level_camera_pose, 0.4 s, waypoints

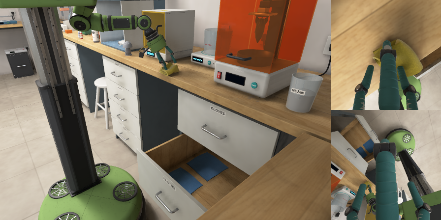R -125 -76 525, 0 100 0, -78 0 -62, 102. L 12 302 1064, 48 88 0, 47 -26 -84, 59. Camera 1196, -1 47 88, 100 1 0
R469481381500600500422500438102 L503575516548588500547474416059

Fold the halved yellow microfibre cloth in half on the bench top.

L503573516548588500547474416059
